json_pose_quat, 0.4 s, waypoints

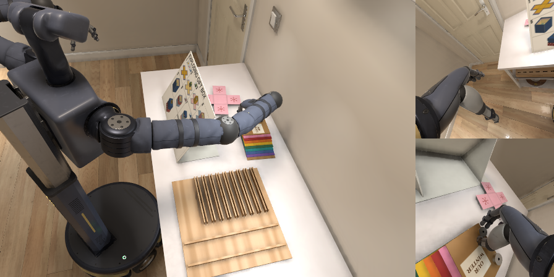R 649 -315 60, 0 0 -100, 18 98 0, 27, tips 15 25 124, 24 67 125, 6 67 125, -10 40 66, -21 39 59. L 317 374 282, 0 0 -100, -100 0 0, 96, tips 15 12 123, 21 -106 124, 4 -106 125, -13 -107 122, -28 -104 102. Base. Camera -168 -729 1002, 50 38 -78, 66 -75 6
{"right": {"position": [0.649, -0.315, 0.060], "rotation": [0.000, 0.090, 0.996, 0.001], "gripper": 0.027, "thumb": [0.015, 0.025, 0.124], "index": [0.024, 0.067, 0.125], "middle": [0.006, 0.067, 0.125], "ring": [-0.010, 0.040, 0.066], "little": [-0.021, 0.039, 0.059]}, "left": {"position": [0.317, 0.374, 0.282], "rotation": [0.000, -0.707, 0.707, 0.000], "gripper": 0.096, "thumb": [0.015, 0.012, 0.123], "index": [0.021, -0.106, 0.124], "middle": [0.004, -0.106, 0.125], "ring": [-0.013, -0.107, 0.122], "little": [-0.028, -0.104, 0.102]}, "base": [0.000, 0.000, 0.000]}

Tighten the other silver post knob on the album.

{"right": {"gripper": 0.019, "thumb": [0.015, 0.026, 0.124], "index": [0.024, 0.059, 0.126], "middle": [0.006, 0.061, 0.125], "little": [-0.020, 0.039, 0.059]}}
